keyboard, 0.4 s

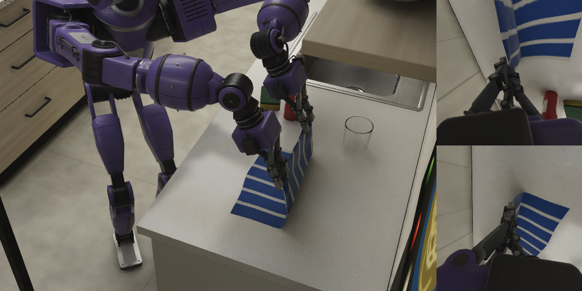R 156 928 971, 46 87 -18, -81 49 31, 0. L 242 927 1186, 47 87 -18, -80 50 32, 0. Camera 1068, 0 65 76, 100 0 0

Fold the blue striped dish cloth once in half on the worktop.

R> d13 f30 s5 L> d13 f29 s5 z4
